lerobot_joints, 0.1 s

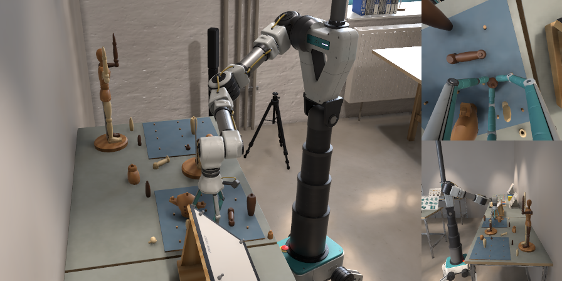R joints 65 -4 -86 61 65 -83 46, 600 138 16, 0 0 -100, 94 34 0, 21, tips 0 -14 199, 15 9 199, -16 10 199. Torso joints 495. Base. Camera 1297 1287 1050, -46 -76 -47, -85 52 0
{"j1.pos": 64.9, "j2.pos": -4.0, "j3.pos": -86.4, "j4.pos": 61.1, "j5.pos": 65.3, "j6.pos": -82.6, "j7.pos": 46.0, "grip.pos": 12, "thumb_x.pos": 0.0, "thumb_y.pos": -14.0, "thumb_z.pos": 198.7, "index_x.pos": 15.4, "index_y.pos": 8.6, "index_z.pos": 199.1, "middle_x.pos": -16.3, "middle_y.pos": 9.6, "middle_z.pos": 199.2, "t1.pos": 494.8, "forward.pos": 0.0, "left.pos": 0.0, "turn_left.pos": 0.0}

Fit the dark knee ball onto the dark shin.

{"j1.pos": 65.6, "j2.pos": -3.5, "j3.pos": -85.8, "j4.pos": 62.6, "j5.pos": 65.7, "j6.pos": -83.7, "j7.pos": 46.6, "grip.pos": 4, "thumb_x.pos": 0.0, "thumb_y.pos": -3.3, "thumb_z.pos": 195.3, "index_x.pos": 0.5, "index_y.pos": 0.6, "index_z.pos": 193.9, "middle_x.pos": 0.6, "middle_y.pos": -0.3, "middle_z.pos": 193.2, "t1.pos": 494.8, "forward.pos": 0.0, "left.pos": -0.2, "turn_left.pos": 0.0}
